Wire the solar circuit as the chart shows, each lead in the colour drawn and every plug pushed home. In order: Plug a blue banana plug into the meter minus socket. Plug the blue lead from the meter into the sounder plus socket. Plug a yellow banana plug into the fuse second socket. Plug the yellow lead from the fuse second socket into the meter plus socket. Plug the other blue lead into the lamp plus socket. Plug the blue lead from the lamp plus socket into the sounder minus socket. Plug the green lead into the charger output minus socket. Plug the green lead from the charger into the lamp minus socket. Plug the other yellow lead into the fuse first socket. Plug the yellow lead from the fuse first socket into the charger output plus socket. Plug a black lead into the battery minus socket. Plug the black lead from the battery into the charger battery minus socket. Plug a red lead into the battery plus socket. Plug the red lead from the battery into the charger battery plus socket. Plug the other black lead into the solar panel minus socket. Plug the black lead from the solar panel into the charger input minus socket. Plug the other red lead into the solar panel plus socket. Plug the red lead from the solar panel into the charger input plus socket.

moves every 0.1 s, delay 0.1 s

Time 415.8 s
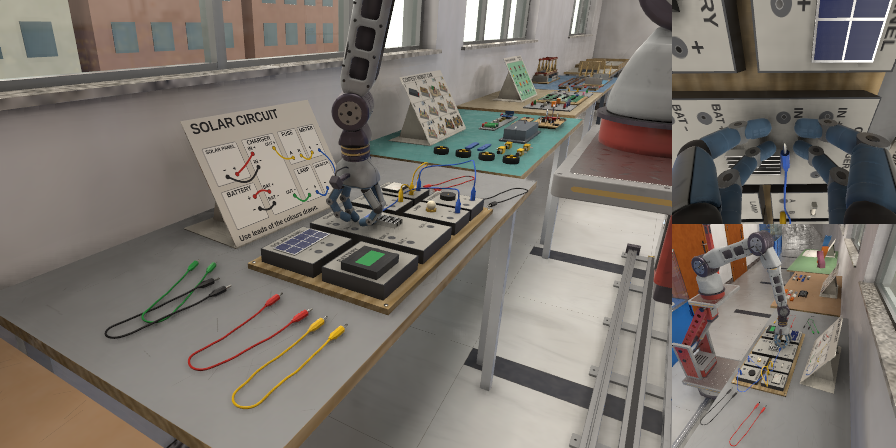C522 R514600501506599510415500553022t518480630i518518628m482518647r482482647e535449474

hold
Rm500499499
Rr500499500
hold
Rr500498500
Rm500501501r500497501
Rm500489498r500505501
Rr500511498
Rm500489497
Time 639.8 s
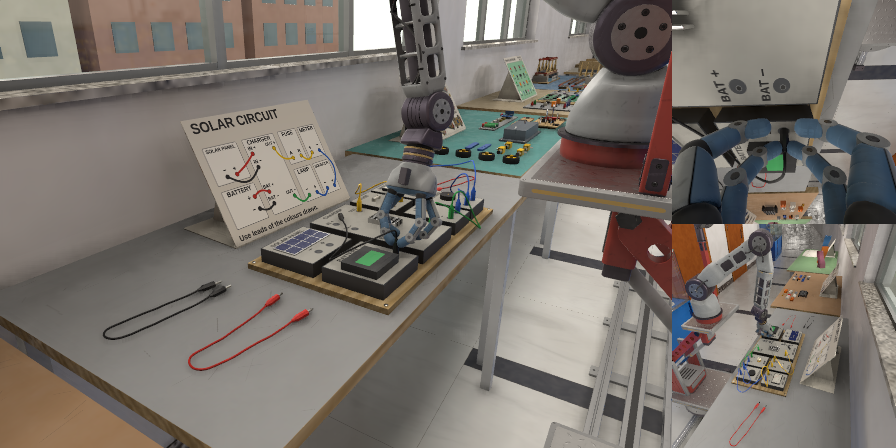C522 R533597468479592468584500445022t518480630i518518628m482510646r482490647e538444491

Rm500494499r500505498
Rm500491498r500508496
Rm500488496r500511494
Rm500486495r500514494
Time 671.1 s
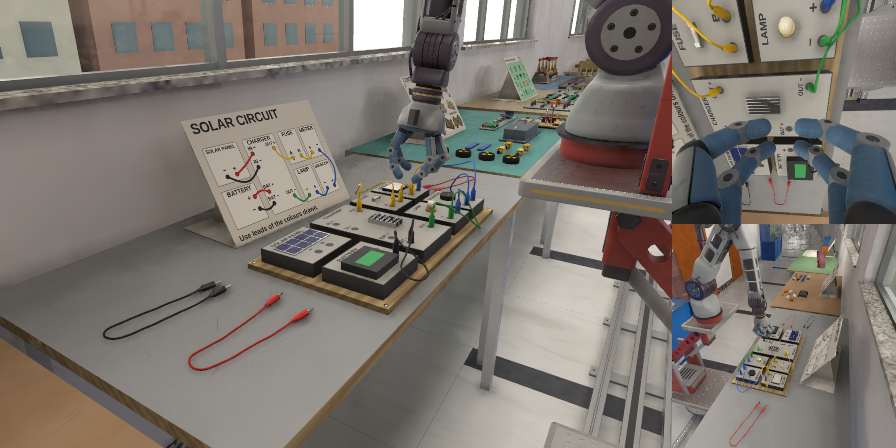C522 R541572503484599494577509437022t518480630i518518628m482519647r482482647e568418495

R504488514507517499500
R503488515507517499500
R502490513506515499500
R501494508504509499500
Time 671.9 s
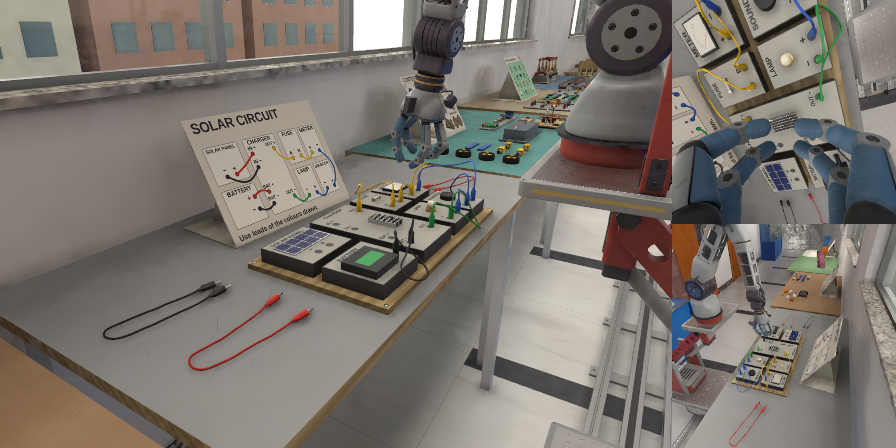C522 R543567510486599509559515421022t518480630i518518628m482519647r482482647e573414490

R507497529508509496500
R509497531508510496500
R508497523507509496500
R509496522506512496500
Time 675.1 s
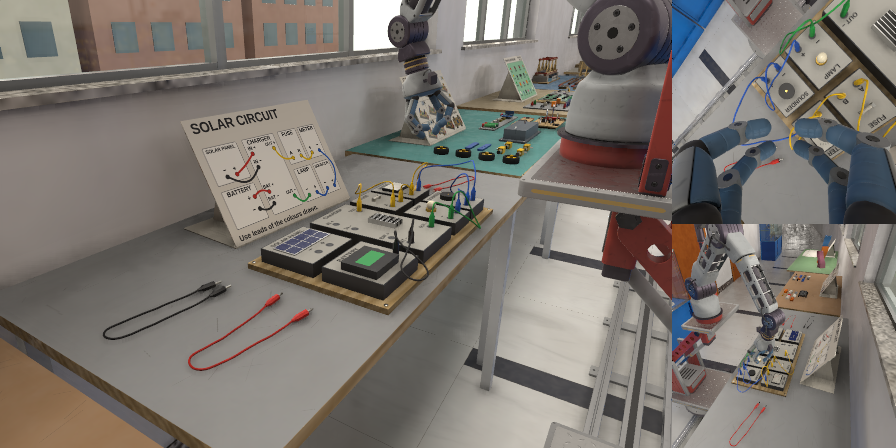C522 R563562563523595479404519478022t518480630i518518628m482519647r482482647e580431524

R503501517495519503500
R504502517494519504500
R504502517493519505500
R504502517493518505500
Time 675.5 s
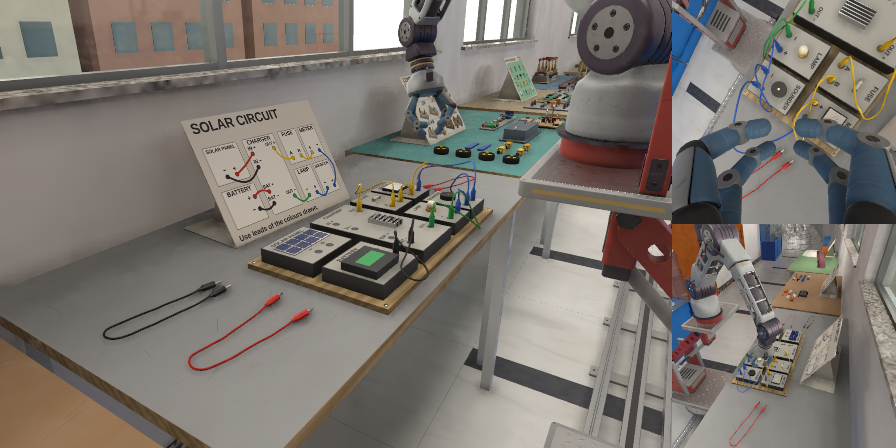C522 R563563569511593466401513503022t518480630i518518628m482519647r482482647e585436532

R505502518493518505500
R505504518493518506500
R504506519492518506500
R504509519491517506500
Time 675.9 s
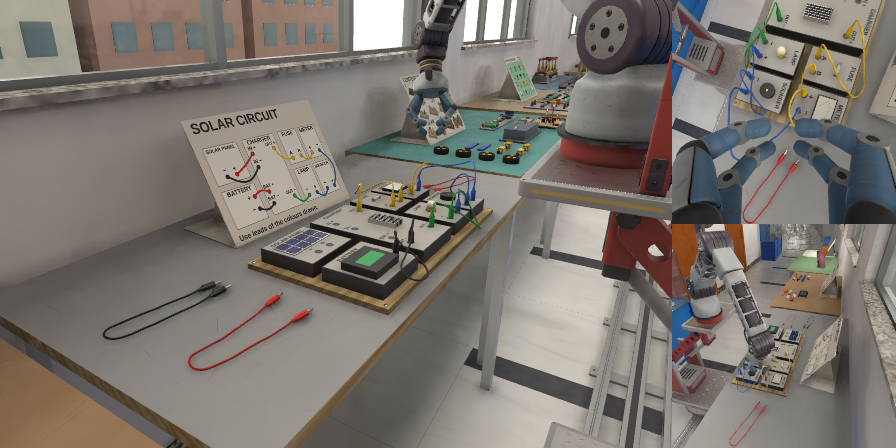C522 R565564576495590456404507527022t518480630i518518628m482519647r482482647e591442540

R503513520490516507500
R504517519489515507500
R504521518488515507500
R504523517488514508500
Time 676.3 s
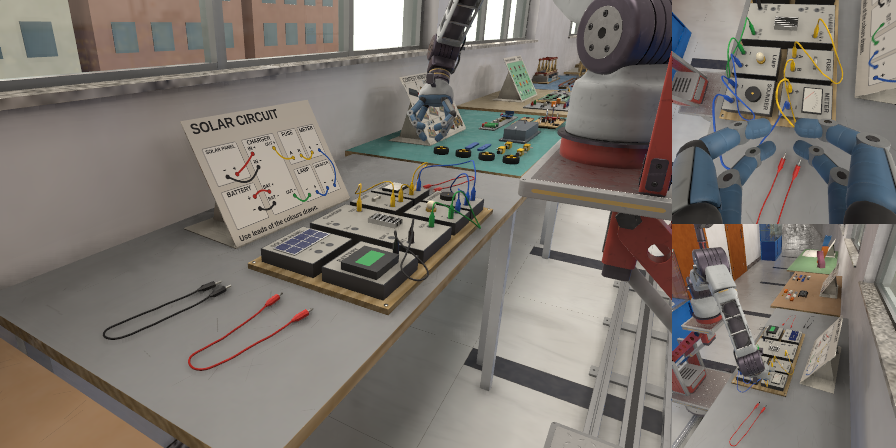C522 R565570584476581446411505546022t518480630i518518628m482519647r482482647e597456550

R505523517488514509500
R505524518488513509500
R505524518489513510500
R503525519490512510500
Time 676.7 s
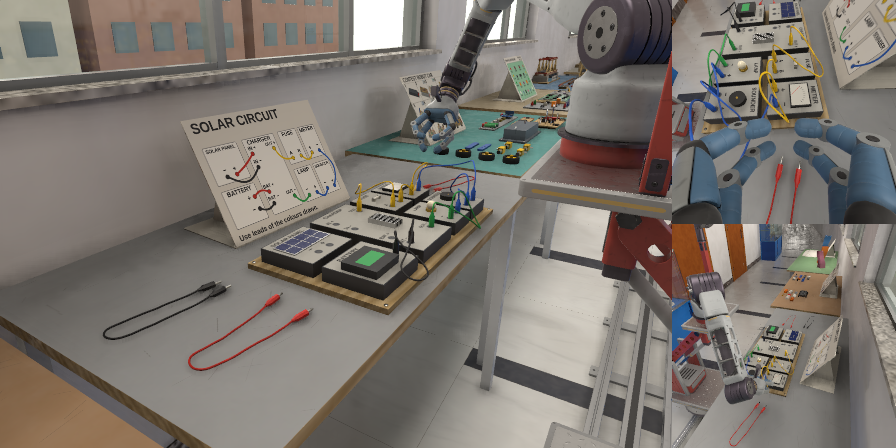C522 R566580591457567439421504561022t518480630i518518628m482519647r482482647e604475559

R504524519490511510500
R503524518491510511500
R504524515492510512500
R506526513493509511500
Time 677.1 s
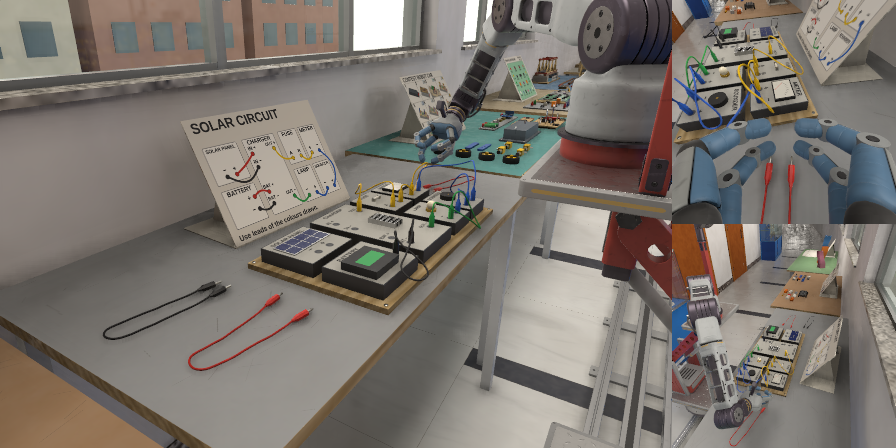C522 R567588598439551439430502571022t518480630i518518628m482519647r482482647e611496564

R507528510494507509500
R505526506496505506500
R502521502498503504500
R500512500
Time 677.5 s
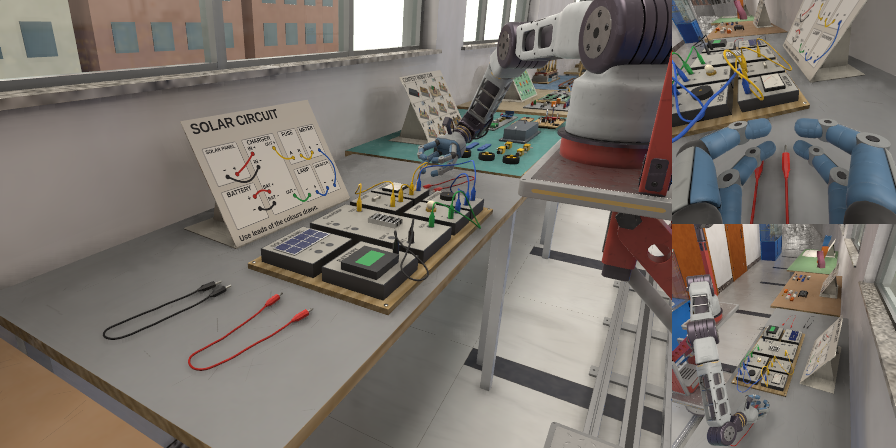C522 R569598601431541441435500576022t518480630i518518628m482519647r482482647e616515564

R501504500
hold
hold
hold
R500501500
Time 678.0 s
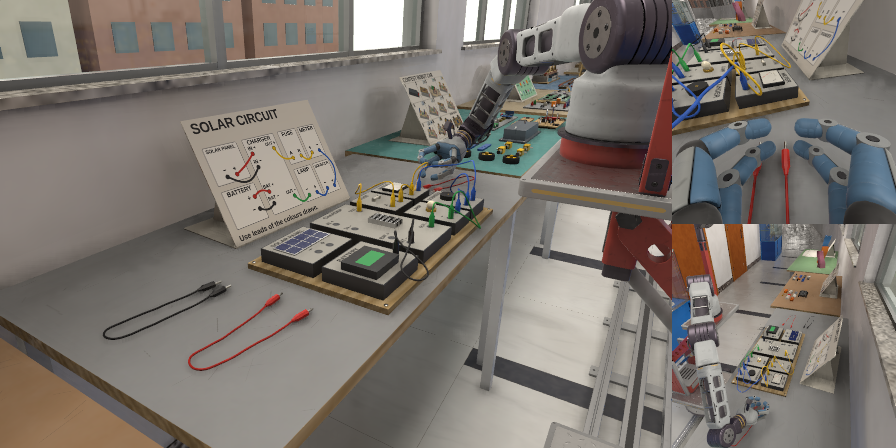C522 R569599601430541441436500576022t518480630i518518628m482519647r482482647e616516564

R500504501
R500506501
R500506501
R500506501
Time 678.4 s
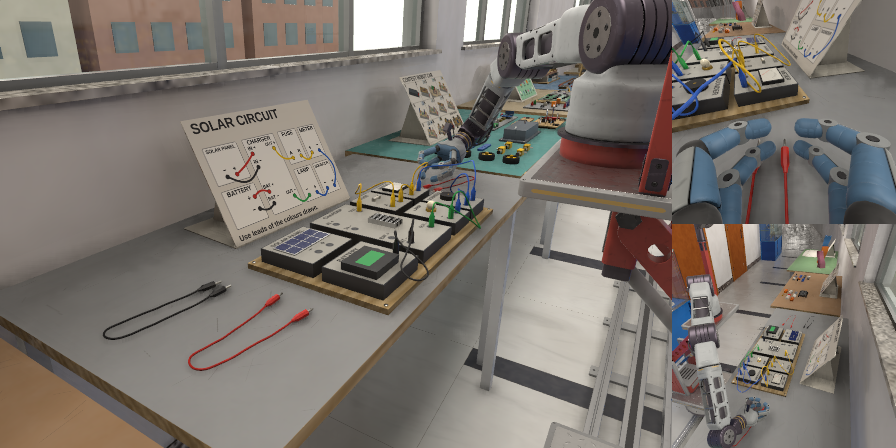C522 R569601601430541441435500576022t518480630i518518628m482519647r482482647e616518563

R500507501500499500500
R500507501
R500506501
R500506501
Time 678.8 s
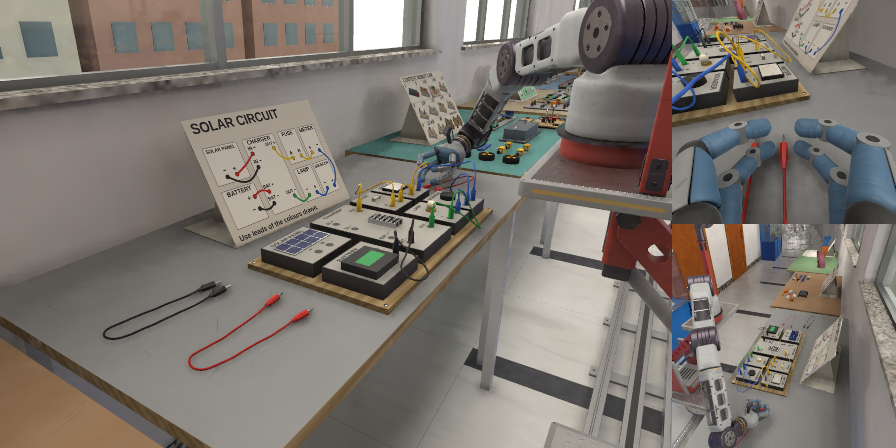C522 R569604602431541440435500576022t518480630i518518628m482519647r482482647e616523563

R500506501
R500506501
R500506501
R500504501
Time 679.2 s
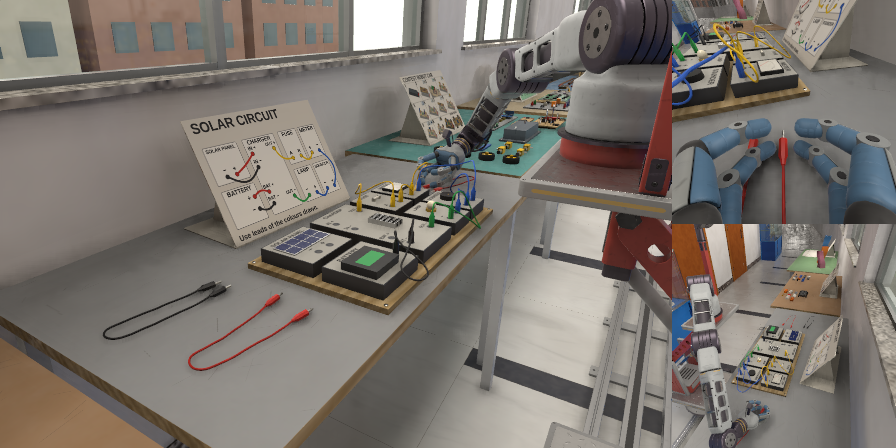C522 R569606602431540440435500576022t518480630i518518628m482519647r482482647e616527562

R500503501
R500502500
R500502500
R500502500m500499500
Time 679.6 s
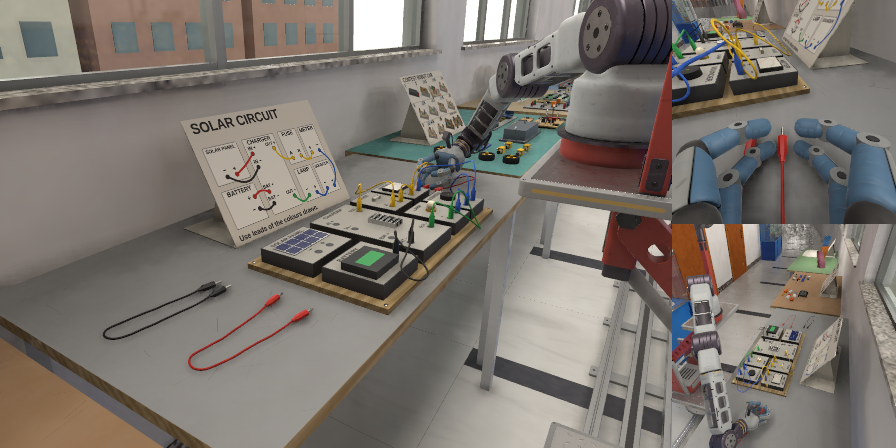C522 R569607602431541440435500576022t518480630i518518628m482519647r482482647e616529561

hold
R500500500m500499499r500500499
hold
Rm500498499
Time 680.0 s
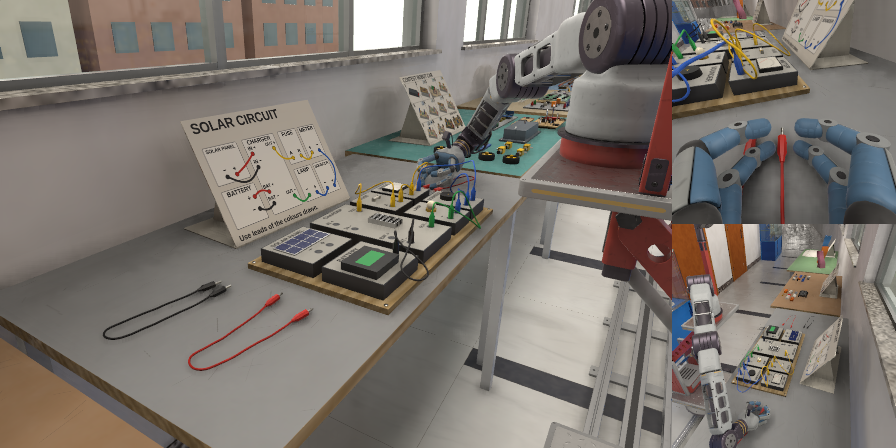C522 R569607603431540440435500576022t518480630i518518628m482517646r482482646e616529561

Rm500500501
Rm500501501r500500501
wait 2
R500501499m500502500
R500502499m500501500
hold
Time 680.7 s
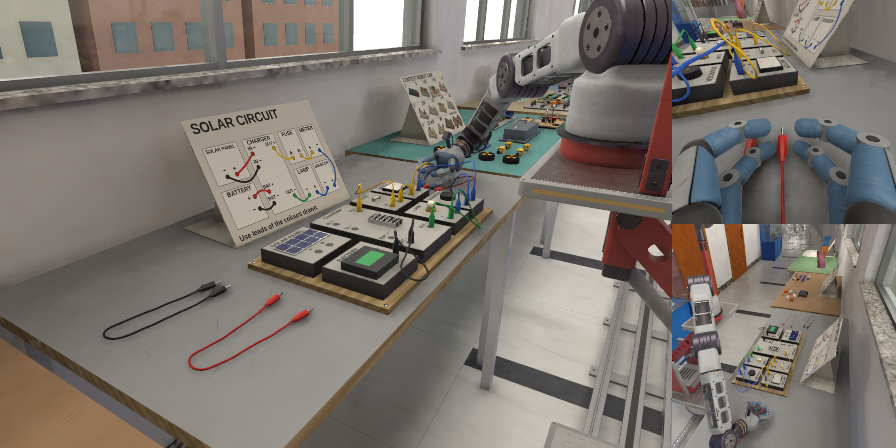C522 R569607602431541440435500576022t518480631i518518628m482518647r482483647e616529561

Rr500499500
Rm500499500
Rr500498500
hold
Rr500497500
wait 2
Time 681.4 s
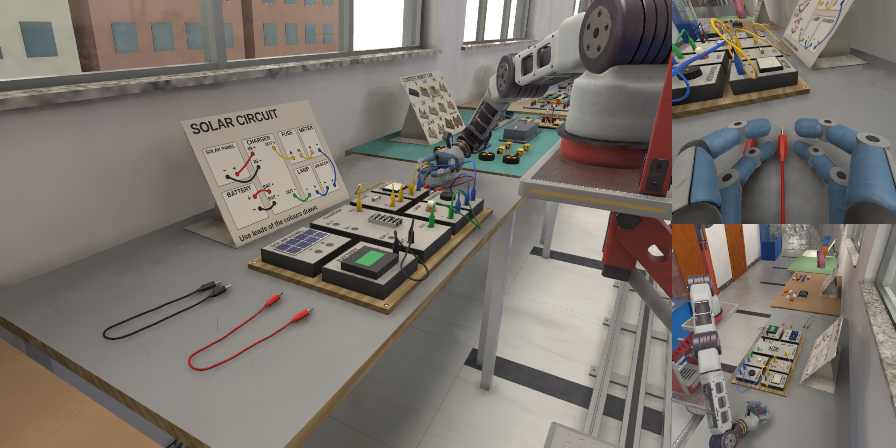C522 R569607602431540441435500576022t518480630i518518628m482518647r482482646e616529561

Rr500501501
hold
Rm500487496r500511498
Rm500485495r500514495
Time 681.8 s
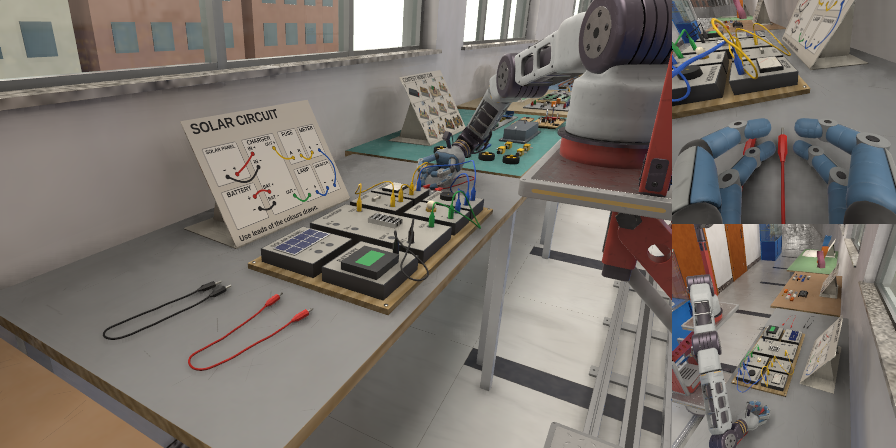C522 R569607602431540440435500576022t518480630i518518628m482516646r482482647e616529561

Rm500487495
hold
hold
hold
Rr499509497
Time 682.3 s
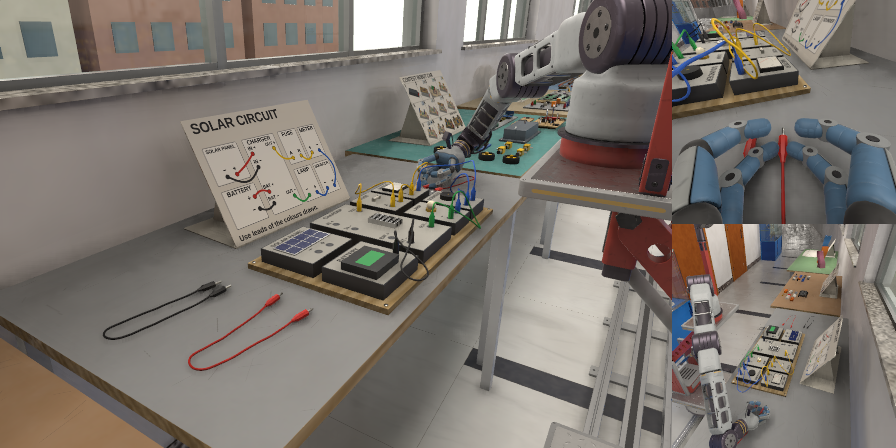C522 R569607602431540440435500576022t518480630i518518628m482510644r482486645e616529561

Rr499508497
Rr499508497
Rr499508497
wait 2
R501498500
R501495501
R501490501
R501487502500499499500
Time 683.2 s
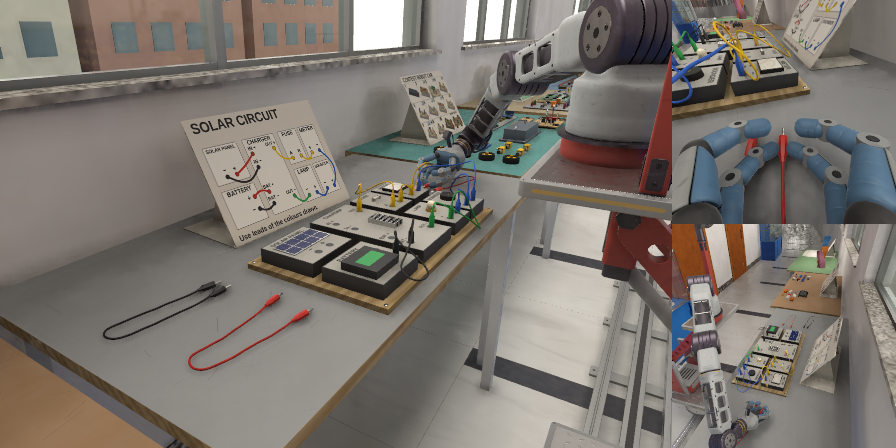C522 R570606602431540440435500576022t518480630i518518628m482510644r482487645e616526562

R501482503501499499500
R502480502502498498500
R505475502503498498500
R507472503504497497500
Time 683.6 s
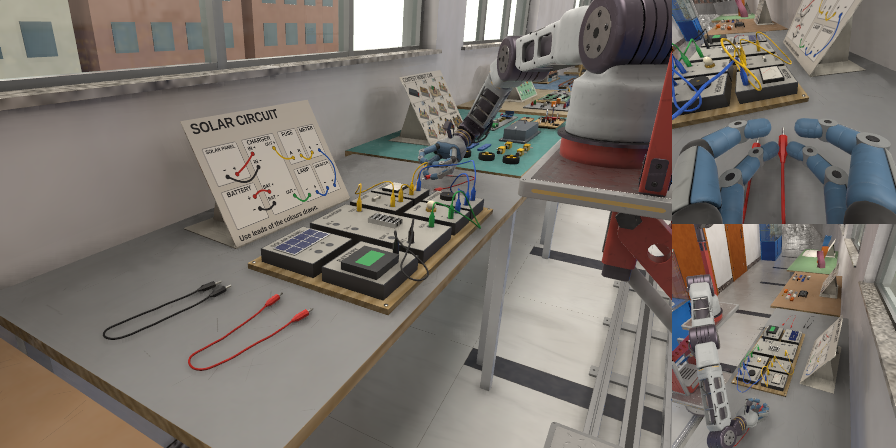C522 R571598603433543440433499574022t518480630i518518628m482510644r482487645e616516564

R510469503505497497500
R510466503505497497500
R511465503506496497500
R511465504507496496500
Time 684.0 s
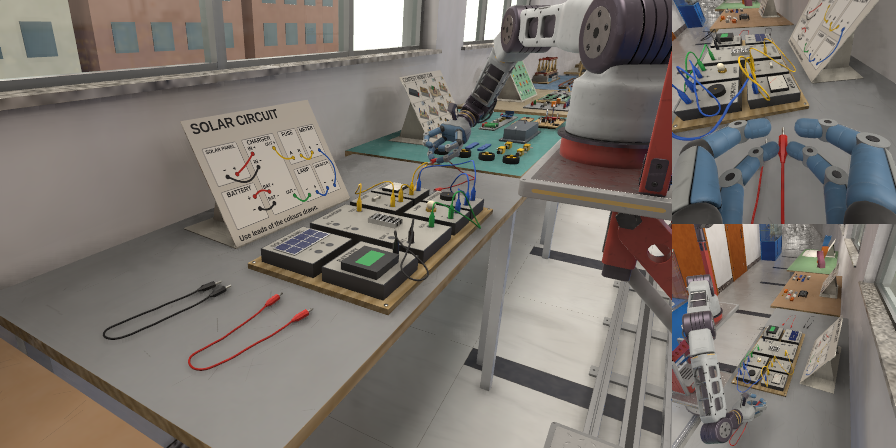C522 R575584605437550441430497572022t518480630i518518628m482510644r482487645e617499564

R511466504507495496500
R511465503507496496500
R511466502508495496500
R512465502509495496500
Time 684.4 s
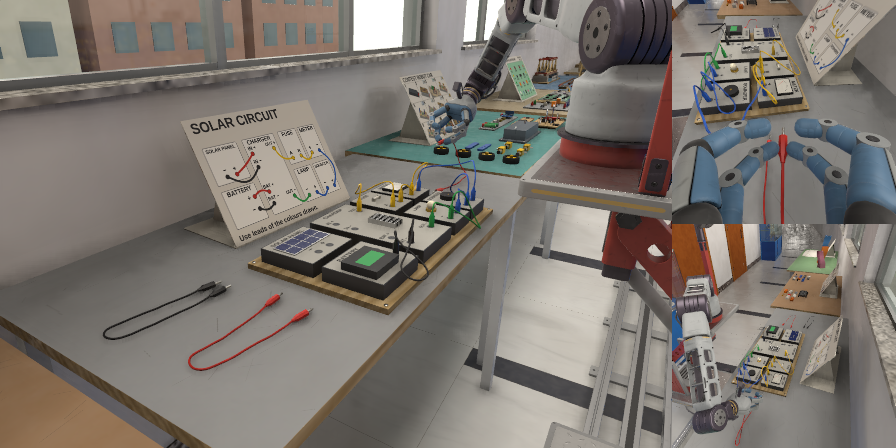C522 R580571606443560443426493567022t518480630i518518628m482510644r482487645e617482562

R510466503509495496500
R508464502508495496500
R504464498508494496500
R500465494508494497500
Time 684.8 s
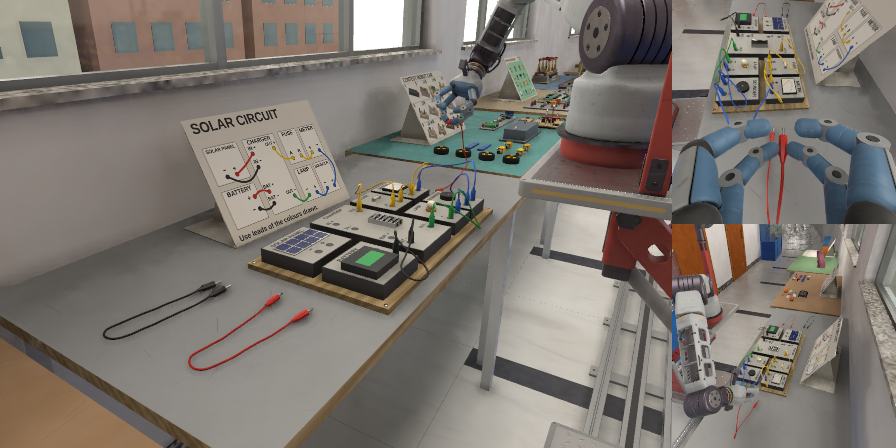C522 R583557607451569448421489560022t518480630i518518628m482510644r482487645e617466558

R495466490508493497500
R492466487507492497500
R489468485507492496500
R489469484507492497500
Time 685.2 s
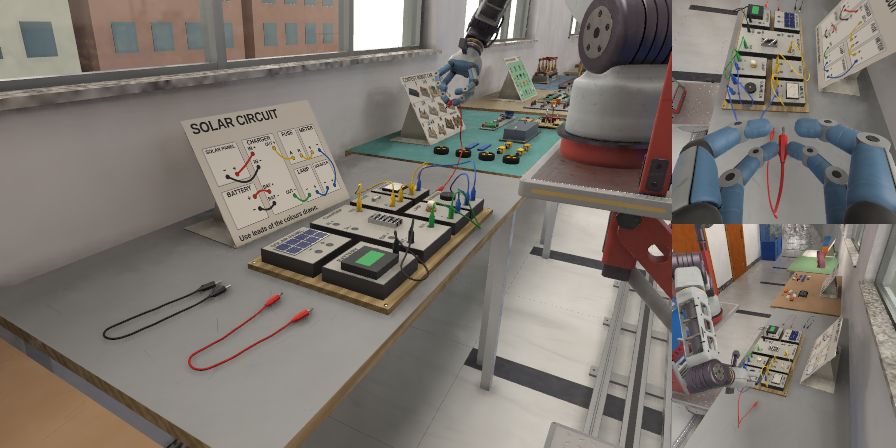C522 R581544602459577451415487550022t518480630i518518628m482510644r482487645e613450550

R488470484508492497500
R487470484508492497500
R487469484508492497500
R488470484509492498500
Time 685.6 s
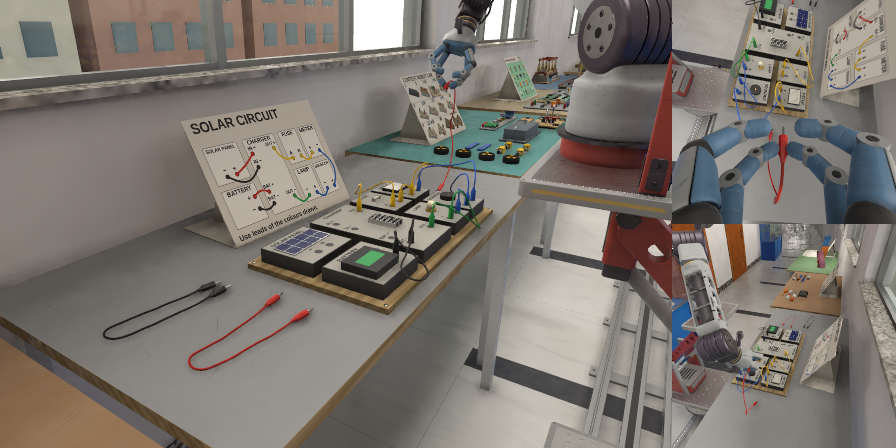C522 R576532595467584456409485539022t518480630i518518628m482510644r482487645e608436539

R489470483509491498500
R489469482509491498500
R489469482509491498500
R490468483510491498500
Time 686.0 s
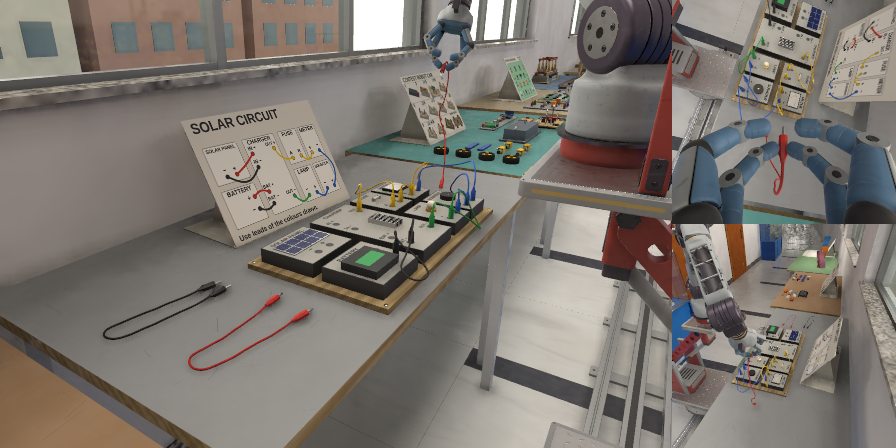C522 R572519588474590464405483525022t518480630i518518628m482510644r482487645e606424527

R490468484511491498500
R491466485512491499500
R492465487512491499500
R494465489512491499500
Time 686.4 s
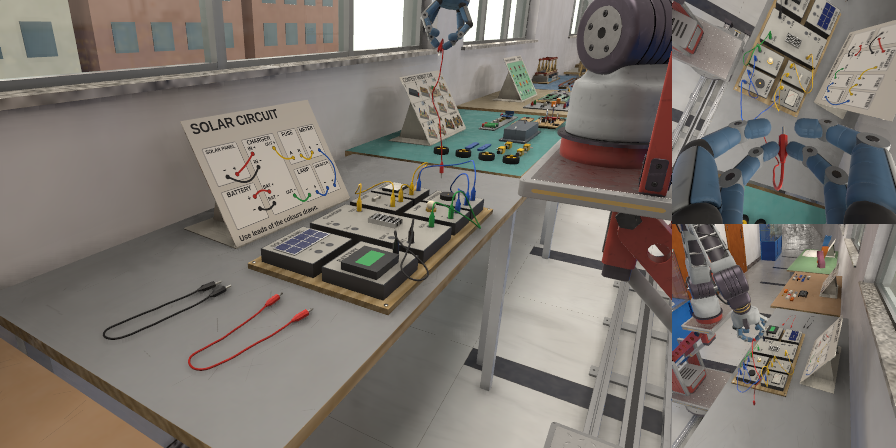C522 R568506583480595476402482510022t518480630i518518628m482510644r482487645e605413512

R494465491513491499500
R495465492514491500500
R496465493514491500500
R496465493514491500500
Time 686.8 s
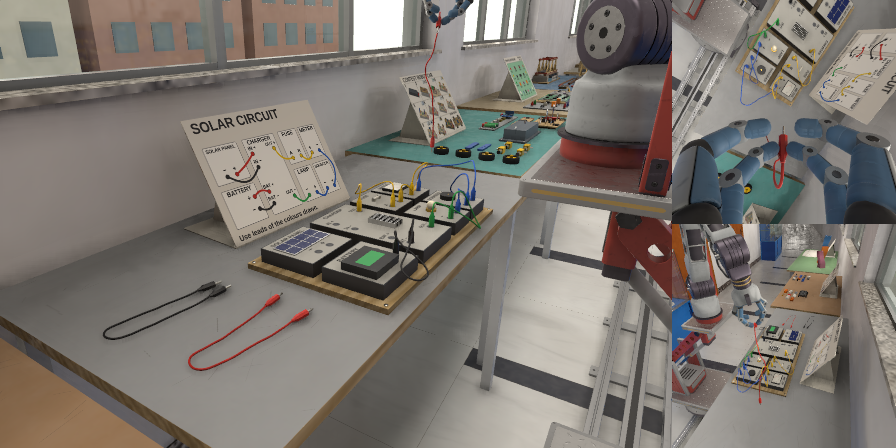C522 R566492580482598492402482494022t518480630i518518628m482510644r482487645e607406498

R495465493514491500500
R493467490513491500500
R490474484511491499500
R487481478508491498500
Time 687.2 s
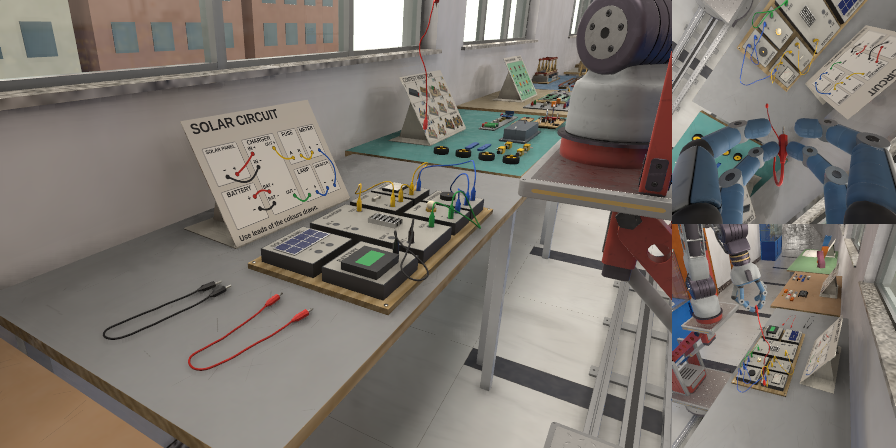C522 R564479576482598508404484479022t518480630i518518628m482510644r482487645e610401484

R485490472504491498500
R484495469501492498500
R484499468500492498500
R483500468500492498500
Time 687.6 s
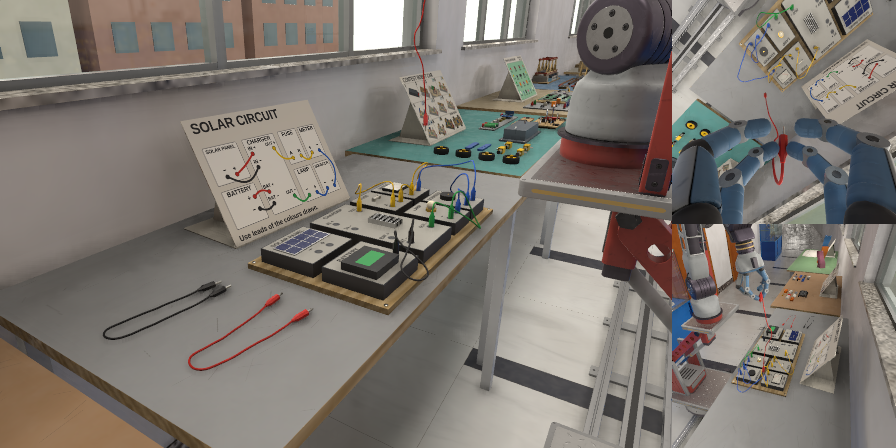C522 R558476564484598510406488467022t518480630i518518628m482510644r482487645e611399475

R484499469500492499500
R483499469499492499500
R484499469499492498500
R484500469500491498500
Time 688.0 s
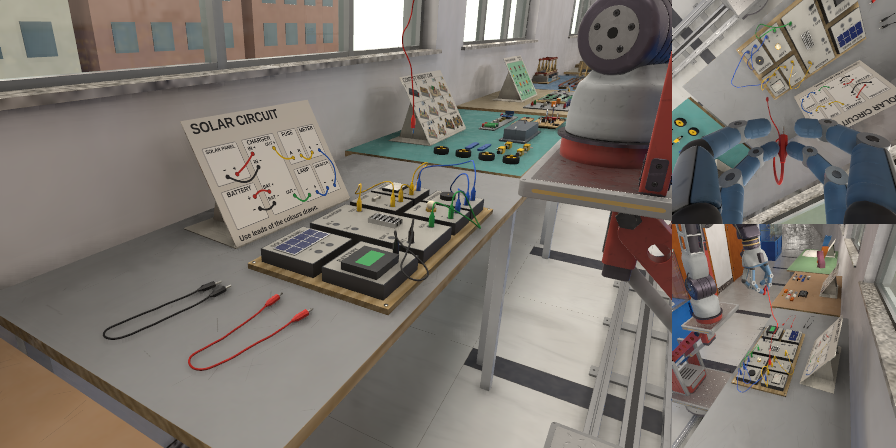C522 R551476551485599508411490456022t518480630i518518628m482510644r482487645e613398469

R484499468501491499500
R484499468501491499500
R483499468500490499500
R484499468500490499500
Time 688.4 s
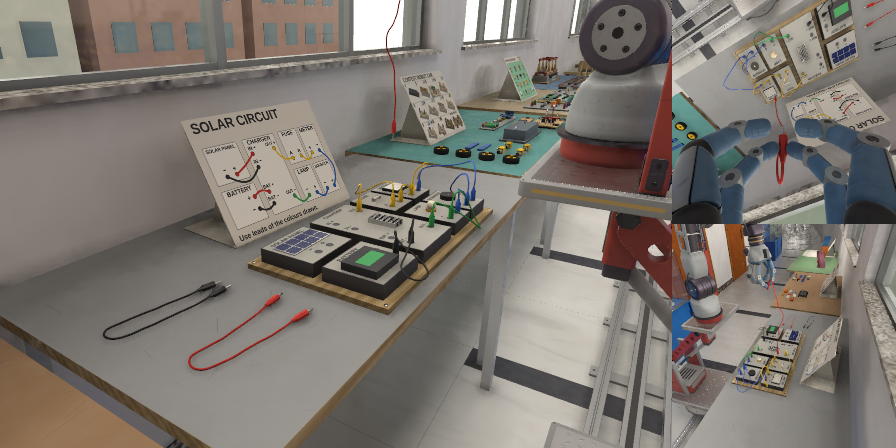C522 R545476538486599508417493445022t518480630i518518628m482510644r482487645e615397463

R483500468501490499500
R482500467501490499500
R482500468501489498500
R483500469501489499500
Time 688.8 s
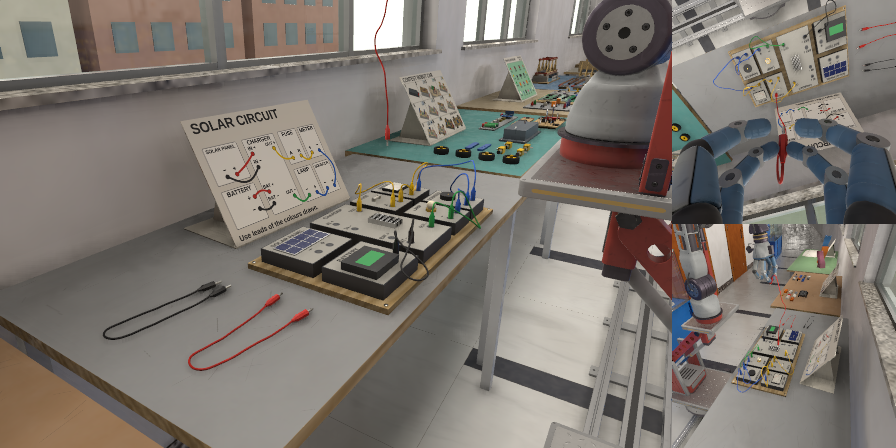C522 R538476525488599508426496433022t518480630i518518628m482510644r482487645e617397460

R484500469501489499500
R483502469500489499500
R481507471499489498500
R480514475499490497500
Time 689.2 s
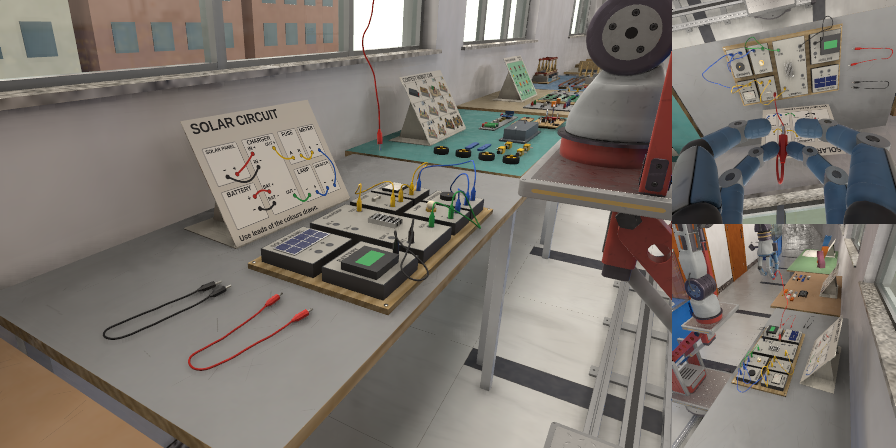C522 R531477512489599507437498423022t518480630i518518628m482510644r482487645e618397459

R479522483498492496500
R479527489498493496500
R481528493497494496500
R485524493498495496500
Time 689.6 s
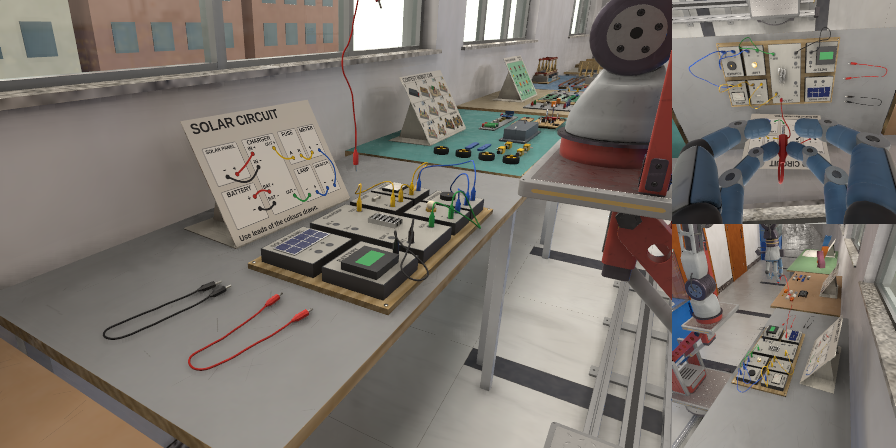C522 R523487506494600503445500416022t518480630i518518628m482510644r482487645e608398464

R488521495498496497500
R490519495498496497500
R492516496498497498500
R494513496499497498500
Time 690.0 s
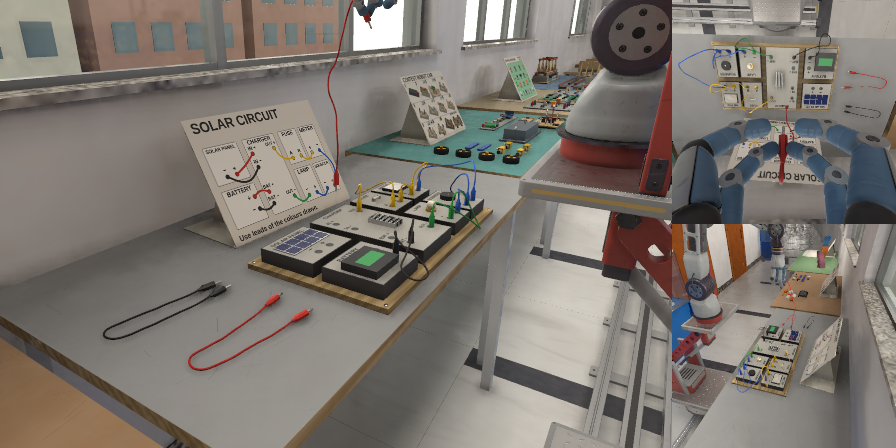C522 R519495504499600501450500414022t518480630i518518628m482510644r482487645e601399467

R496510497
R497508498500498499500
R498504499
hold
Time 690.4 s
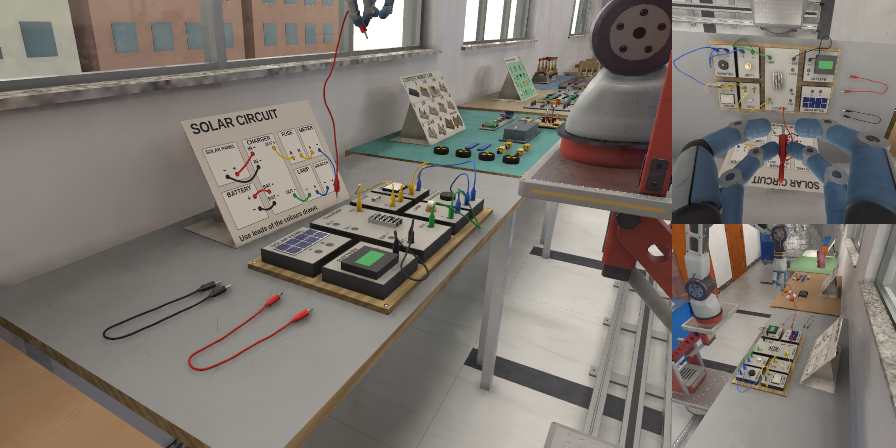C522 R518498503500600500452500412022t518480630i518518628m482510644r482487645e598400468

R500500500
hold
hold
hold
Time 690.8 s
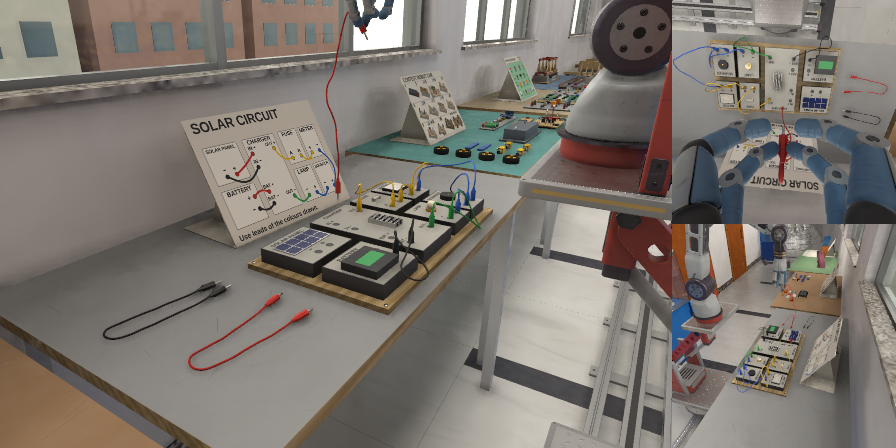C522 R518498503500600500452500412022t518480630i518518628m482510644r482487645e598400468

hold
hold
hold
hold
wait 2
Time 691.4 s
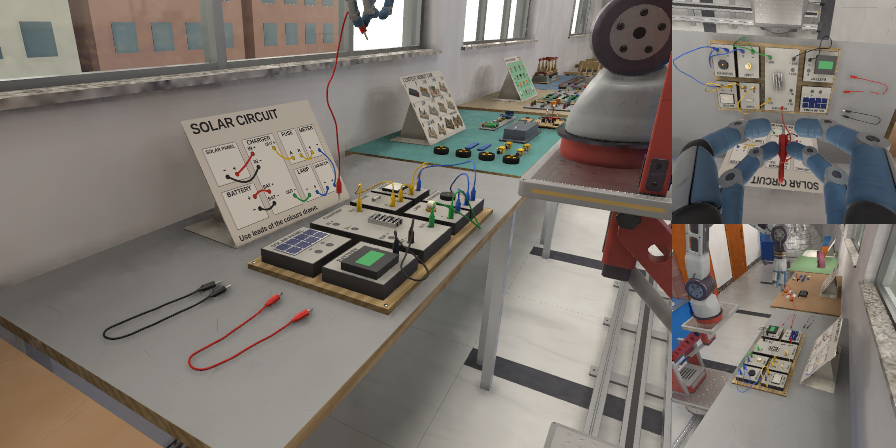C522 R518498503500600500452500412022t518480630i518518628m482510644r482487645e598400468

hold
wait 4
R499503501500500499500
R499507502499500498500
R498512501499500497500
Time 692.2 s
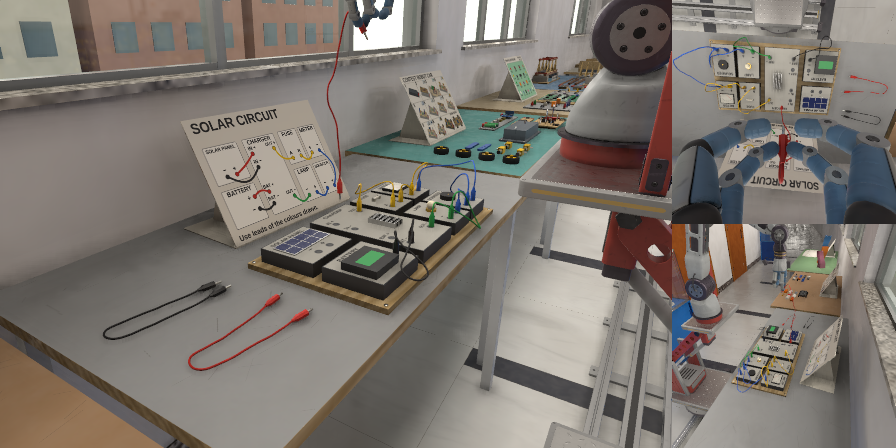C522 R517498503501600500452501412022t518480630i518518628m482510644r482487645e597400468

R499515500500499497500
R500518498501497496500
R501520498503494495500
R501522498506490495500
